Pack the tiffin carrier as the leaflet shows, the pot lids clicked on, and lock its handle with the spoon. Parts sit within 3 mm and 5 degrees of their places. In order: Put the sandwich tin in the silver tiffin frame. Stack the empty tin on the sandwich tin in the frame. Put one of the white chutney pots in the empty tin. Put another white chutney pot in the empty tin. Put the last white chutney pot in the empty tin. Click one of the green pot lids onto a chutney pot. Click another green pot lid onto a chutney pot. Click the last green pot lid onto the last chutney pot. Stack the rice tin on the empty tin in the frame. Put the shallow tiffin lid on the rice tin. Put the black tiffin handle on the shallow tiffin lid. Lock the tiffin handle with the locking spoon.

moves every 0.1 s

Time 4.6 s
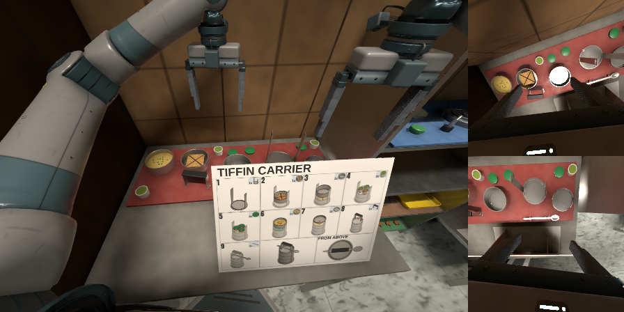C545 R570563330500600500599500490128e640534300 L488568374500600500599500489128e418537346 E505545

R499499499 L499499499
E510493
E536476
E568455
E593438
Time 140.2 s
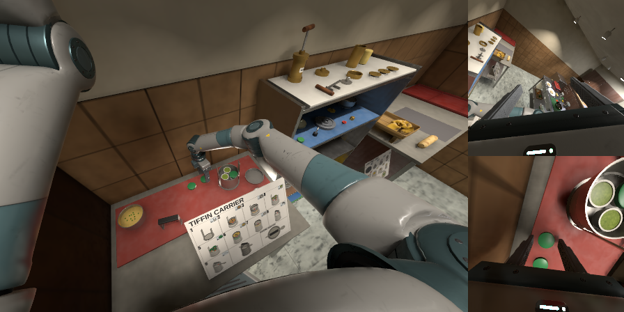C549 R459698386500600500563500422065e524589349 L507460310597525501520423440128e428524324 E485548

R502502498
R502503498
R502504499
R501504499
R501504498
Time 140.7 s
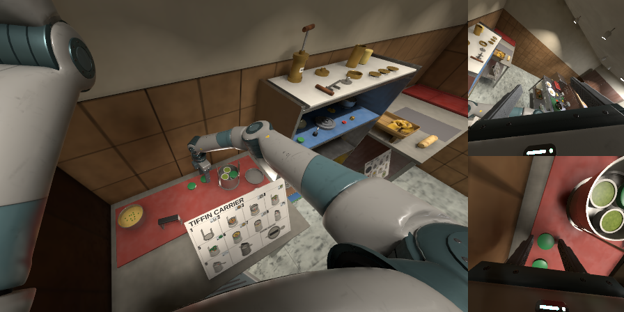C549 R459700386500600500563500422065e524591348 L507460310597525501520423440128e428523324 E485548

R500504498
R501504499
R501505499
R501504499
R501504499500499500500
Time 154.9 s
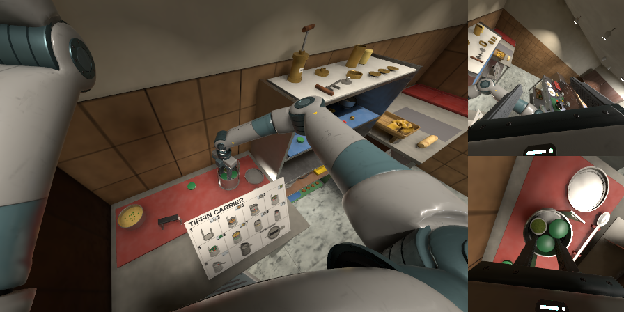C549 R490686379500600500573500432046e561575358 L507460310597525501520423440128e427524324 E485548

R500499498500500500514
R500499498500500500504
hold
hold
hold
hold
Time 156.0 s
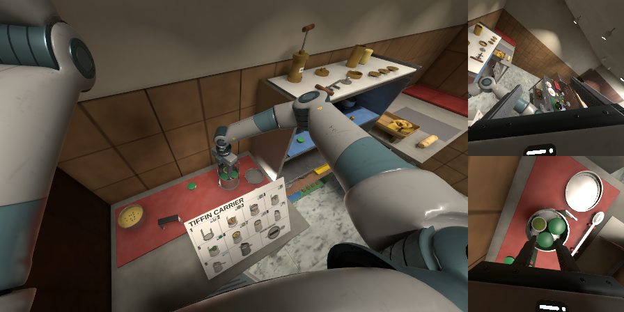C549 R490679378500600500573500432050e563571359 L507460310597525501520423440128e427524323 E485548

R499462499501497499500
R498462499500495500500
R498462499500494500500
R499469499500495500500
R499476499500496500500
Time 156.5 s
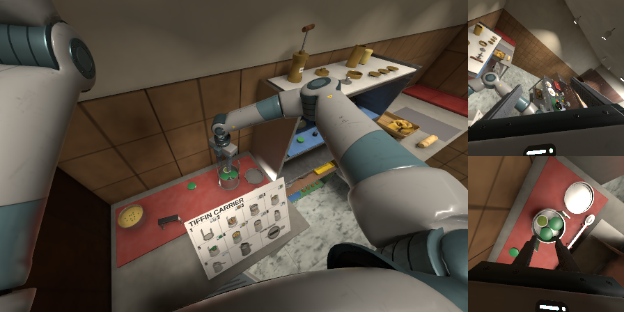C549 R490664378500600501578501437050e565561359 L507460310597525501520423440128e427524324 E485548

R500486498
R500492499
hold
hold
hold
R490499497500496499514
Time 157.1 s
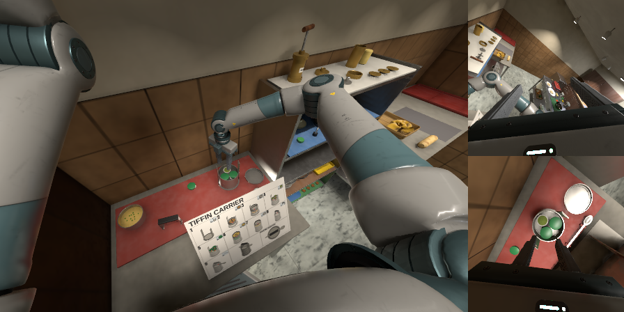C549 R490662379500600501579501438050e566559359 L507460310597525501520423440128e427524323 E485548

R480500495500492499500
R466500493500486500500e464504501
R457500492500482500500
R453500492500480500500
R453500492500479500500
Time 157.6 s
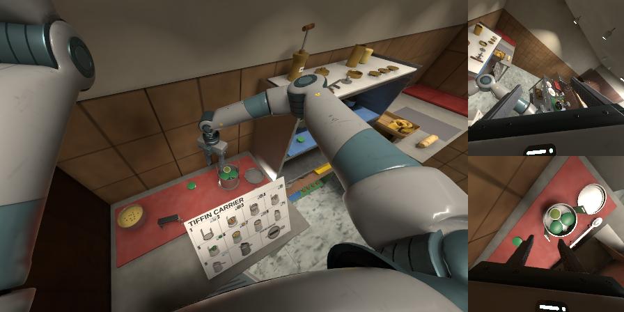C549 R477661377500600500589500455064e553560360 L507460310597525501520423440128e427523323 E485548

R456500493500480500500
R458500493500480500500
R460505494501481500500
R461514494501483500500
R461524496501484501500
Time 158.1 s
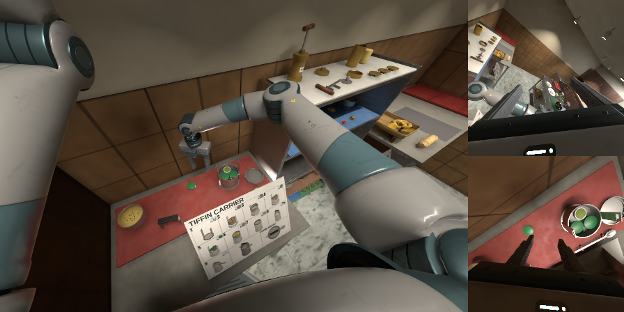C549 R459663375501600500598499481064e536564357 L507459310597525501520423440128e428523323 E485548

R461532497500484501500
R465540496500484501500
R469544495500484500500
R476546495501485500500
R482546495501486501500
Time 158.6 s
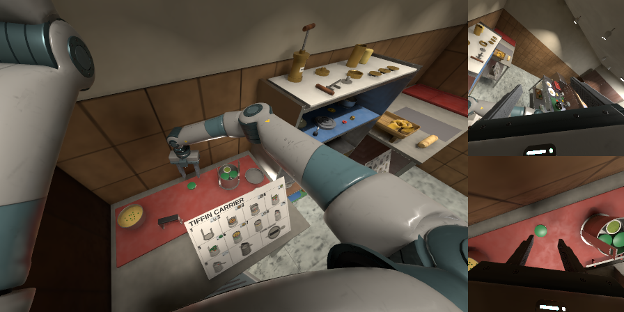C549 R445680373501600499600499504064e519578350 L507459310597525501520423440128e428523323 E485548

R489547496501489501500
R494547497501492501500
R497540498
R499530499501497500500
R500517499
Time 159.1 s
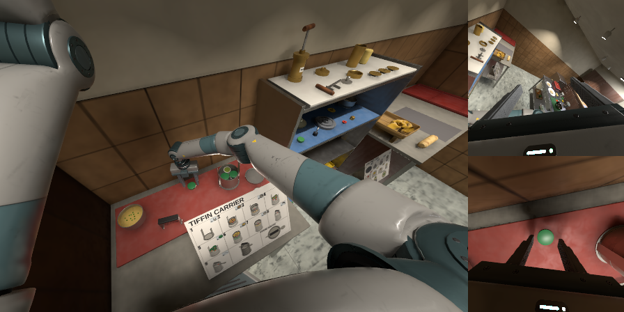C549 R441698372500600500599500516064e512591342 L507459310597525501520423440128e428523323 E485548

R501507499
hold
hold
hold
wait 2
R502498499
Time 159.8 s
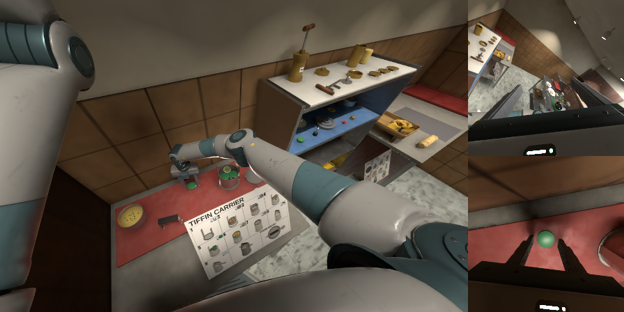C549 R441700373500600500599500516064e511593341 L507459310597525501520423440128e428523323 E485548

hold
hold
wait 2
R501500499
R501501498
R500503498
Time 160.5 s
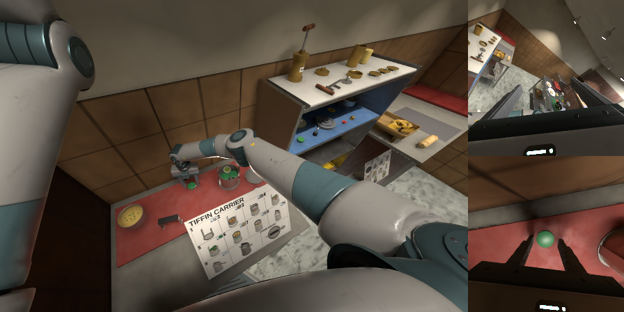C549 R441700373500600500599500516064e511593342 L507459310597525501520423440128e428523323 E485548

R500503498
R500504499
R501504498
R501504498
R502504499
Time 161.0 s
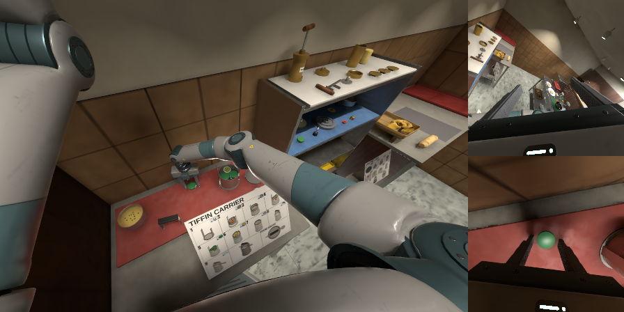C549 R441702372500600500599500516064e510595340 L507459310597525501520423440128e428523323 E485548

R502504499
R502503499
R501499499
hold
hold
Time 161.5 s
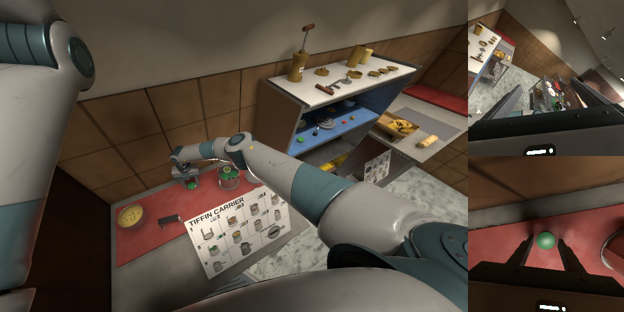C548 R441703373500600500599500516064e510595340 L507459310597525501520423439128e428523324 E485548

hold
hold
hold
R501499499500501500474
hold
R502499498
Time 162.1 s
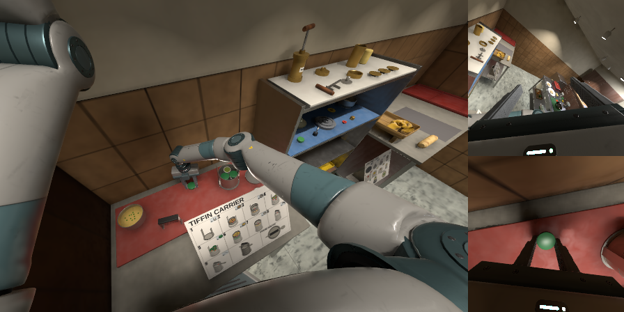C549 R441703373500600500599500516047e510595340 L507459310597525501520423440128e428523324 E485548

hold
hold
hold
R501490499500499500500
R501481499
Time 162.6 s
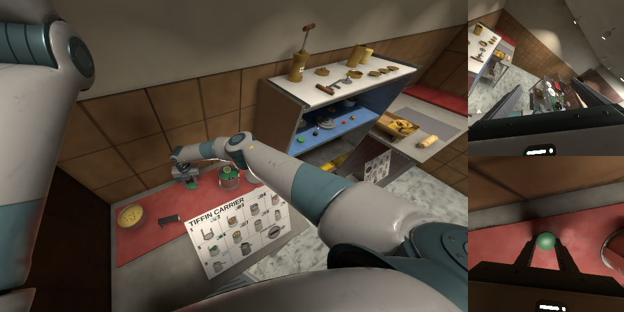C549 R441702372500600500599500516047e510595340 L507459310597525501520423440128e428523323 E485548

R502469500
R504462499500499500500
R506458500
R506458500500498500500
R510458501
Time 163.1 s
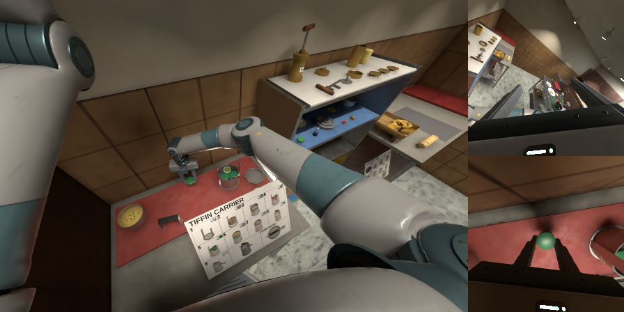C549 R442688373500600501599500517047e516584347 L507459310597525501520423440128e428523323 E485548

R514457502499498500500
R521456505499498500500
R525457507499497500500
R529459509
R533463511500497500500
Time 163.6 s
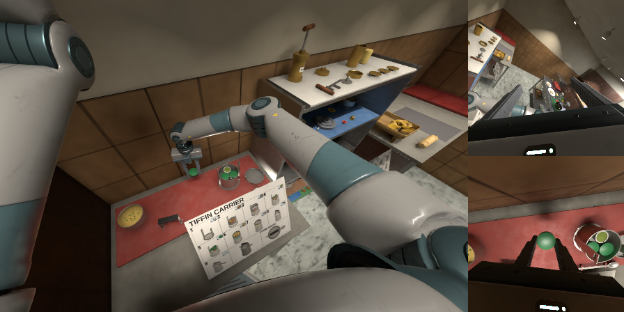C549 R449672375499600501598500520047e528571354 L507459310597525501520423440128e428523323 E485548

R536469512
R538475512500498500500
R538483512499498500500
R539489512499497499500
R543495512500497499500
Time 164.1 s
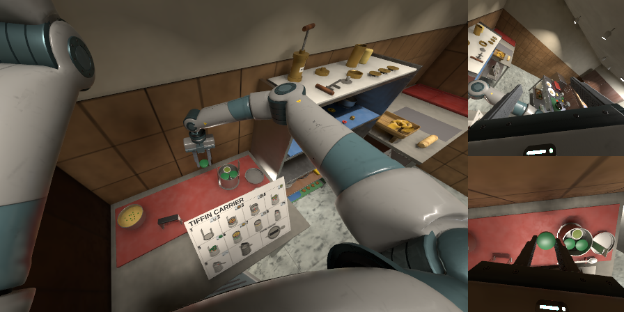C549 R465661381499600500597501524047e543564358 L507459310597525501520423440128e428523323 E485548

R548498513e540495504
R552499514500498500500e544495503
R553500514500498500500e542497502
R548500513500497500500e538498500
R539500510
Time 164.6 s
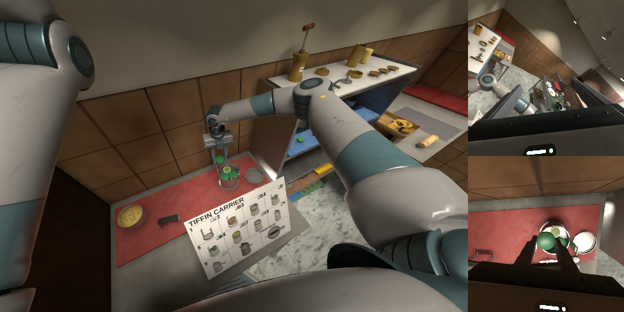C549 R486661387499600501596500527047e561561360 L507459310597525501520423440128e427523323 E485548

R526502506500498499500
R514509502
R505522499
R500534498
R499537498
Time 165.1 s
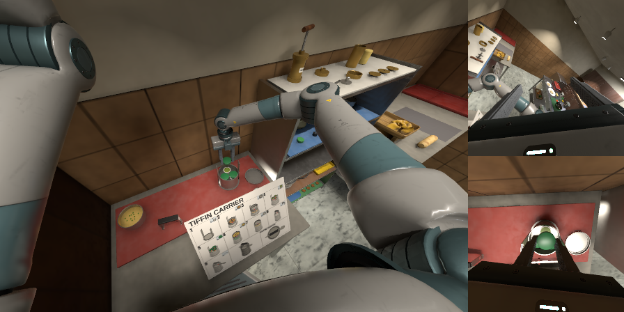C549 R492668388500600500596500529047e565566359 L507460310597525501520423440128e427524324 E485548

R500532499
R501520499
R500510498
hold
hold
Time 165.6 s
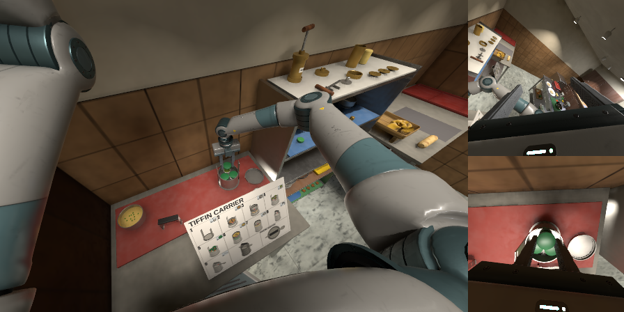C549 R492677388500600501596500529047e564571358 L507460310597525501520423440128e427524323 E485548

hold
hold
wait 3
R499499499
hold
hold
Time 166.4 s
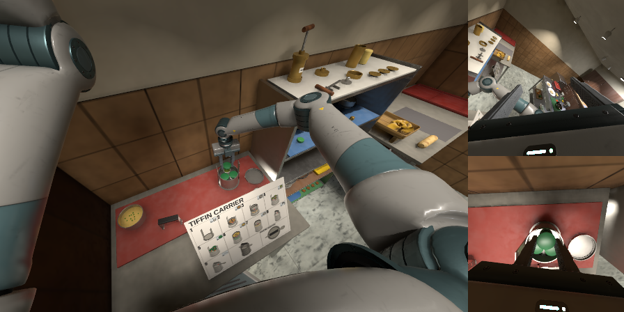C549 R492677388500600501596500529047e563571359 L507460310597525501520423440128e427524324 E485548

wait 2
R500500498
R499502498
R499504499
R499505500500499501500
R499506500
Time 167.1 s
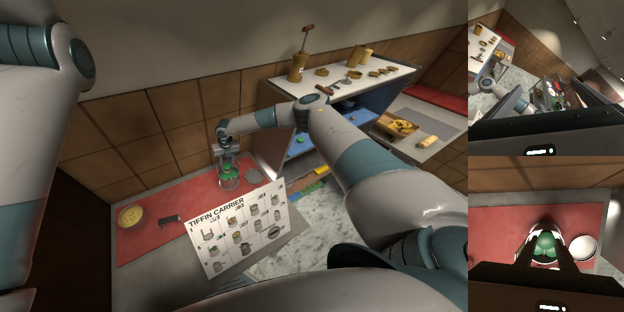C549 R492678388500600500596500530047e563572358 L507460310597525501520423440128e427524324 E485548

R500506499
R500506499
R500506499
R500506499
R500506498
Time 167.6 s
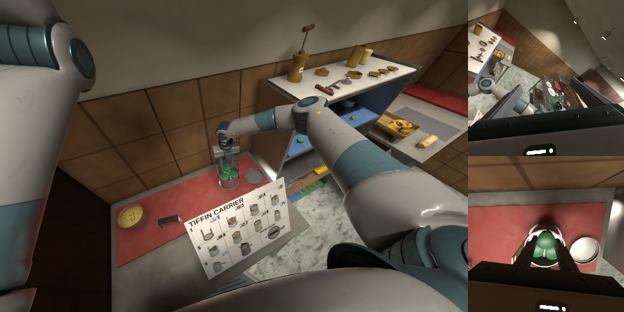C549 R492681389499600501595501530047e563574358 L507460310597525501520423440128e427524324 E485548

R500506498
R500505498
R500503498
hold
hold
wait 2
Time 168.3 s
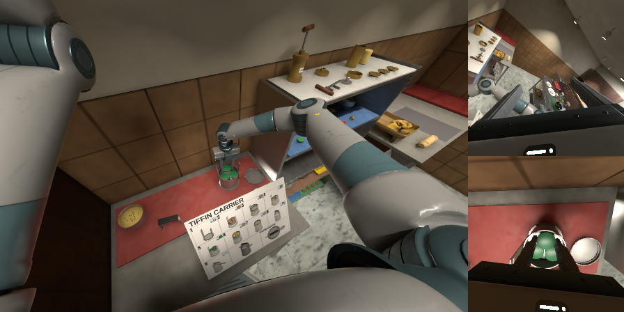C549 R492683388499600501595501530047e562576358 L507460310597525501520423440128e427524324 E485548

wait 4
R500499499
R501500499
hold
R501501499
R500501500
hold
hold
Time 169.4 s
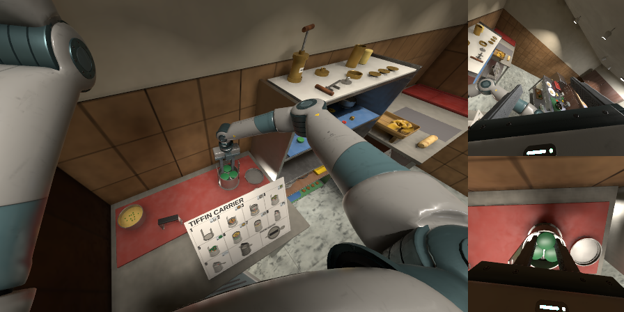C549 R492684388499600500595501530047e562576358 L507460310597525501520423440128e427524324 E485548

R500500499
R500501499
R500502499
R500502499
hold
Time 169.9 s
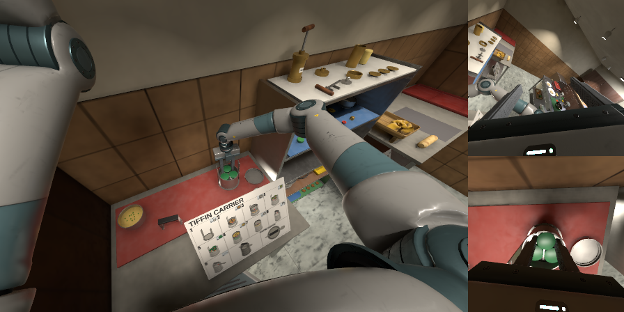C549 R492685389499600501595501530047e562577358 L507460310597525501520423440128e427524324 E485548

R500501498
R499501499
R499502499
hold
R500502498
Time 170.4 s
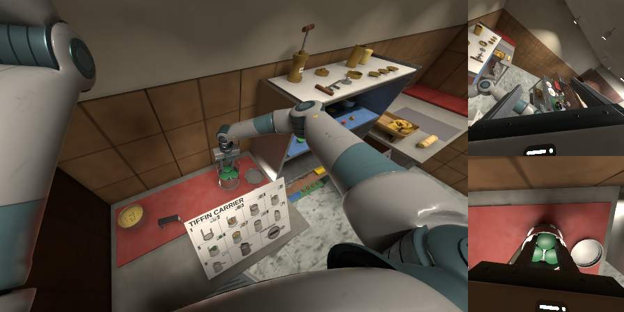C549 R492686389499600501595501530047e561578358 L507460310597525501520423440128e427524324 E485548

R500501498
R500501498
R500501499
R500501499
R500501499
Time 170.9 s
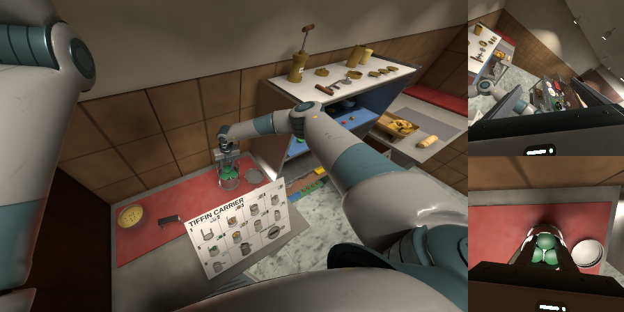C549 R492687389499600501595501530047e561578357 L507460310597525501520423440128e427524324 E485548

R500502499
hold
R500503499
hold
R500499499
